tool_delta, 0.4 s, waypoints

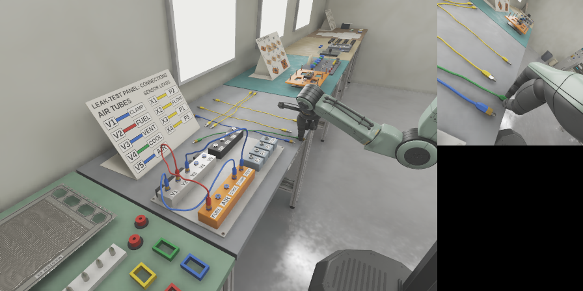R 353 538 897, 1 100 3, 51 -3 86, 0, tips 21 42 149, 22 65 151, 8 53 79, -13 50 71. Base. Camera 1410, -1 55 84, 100 2 0

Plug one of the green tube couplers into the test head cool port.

R448499521500499500500t500506498i501494498m500500500r500499500
